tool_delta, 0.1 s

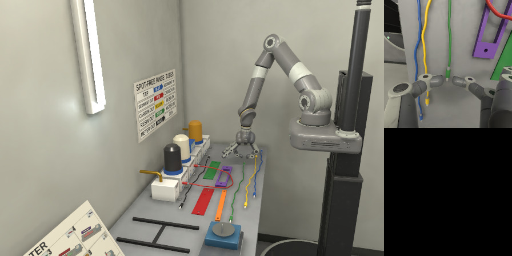R 290 712 1641, -2 100 5, -98 -3 21, 17, tips 0 -21 158, 30 122 159, 0 19 160, -30 125 157. Base. Camera 1570, -1 30 95, 100 3 0

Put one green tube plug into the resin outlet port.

R495503499498499505500t500500500i500504497m500500500r500499500
